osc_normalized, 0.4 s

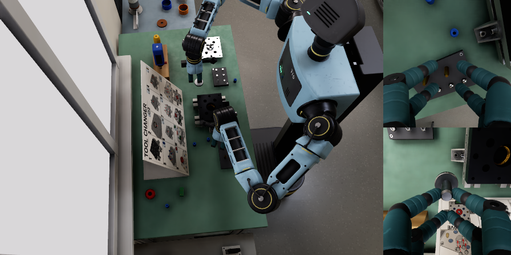R 437 -163 987, 1 -1 -100, -2 100 -1, 10, tips 19 -13 130, 19 13 131, -19 5 131, -19 -5 131. L 351 111 919, 0 0 -100, -40 -91 0, 24, tips 19 20 131, 19 -20 131, -19 -20 131, -19 20 131. Base. Camera 482 577 2106, -1 -41 -91, -100 8 -2

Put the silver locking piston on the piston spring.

[-0.140, 0.361, -0.009, 0.004, 0.004, -0.015, 1.00, 0.000, 0.000, 0.000, 0.000, 0.000, 0.000, 0.000, 0.000, 0.000, 0.000, 0.000, 0.000, 0.000, 0.002, 0.000, 0.000, 0.000, 0.000, 0.57, 0.000, 0.000, 0.000, 0.000, 0.000, 0.000, 0.000, 0.000, 0.000, 0.000, 0.000, 0.000, 0.000, 0.000, 0.000]
